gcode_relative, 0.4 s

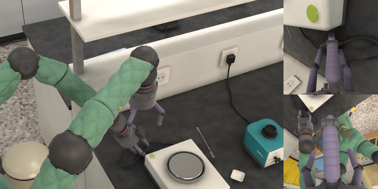R 495 11 337, 0 0 -100, 0 -100 0, 102. L 590 153 31, 51 -10 -85, -79 -44 -42, 48. Camera -19 -892 1351, 37 66 -65, 89 -46 4

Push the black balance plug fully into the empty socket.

T1 G91 G1 X0.0 Y0.0 Z0.0 A0.0 B0.0 C0.0 S102.0
T2 G91 G1 X0.3 Y3.4 Z14.9 A1.1 B-0.5 C1.0 S34.2
